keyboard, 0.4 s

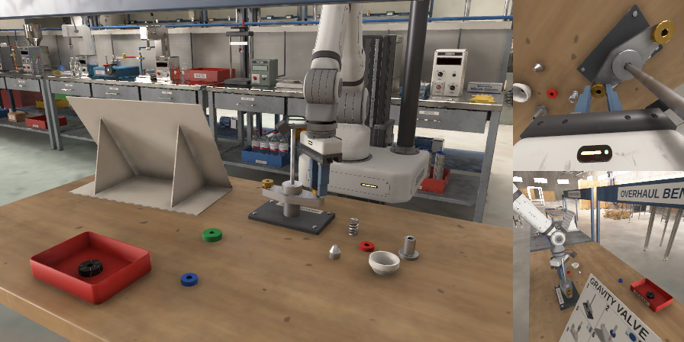R 136 331 877, 0 100 0, -34 0 94, 27. Base. Camera 420, 0 31 95, 100 1 0

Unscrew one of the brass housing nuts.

> z15
